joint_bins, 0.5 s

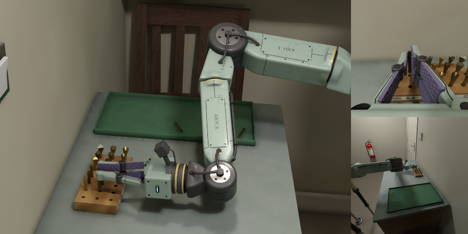R joints 13 98 -116 111 7 -98 -62, 827 252 76, 99 -8 -6, -8 -100 0, 5. Torso joints 601. Base. Camera 635 1270 790, 4 -87 -49, -100 -7 4

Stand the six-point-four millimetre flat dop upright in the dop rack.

128 126 126 127 126 128 130 1 128 128 128 128
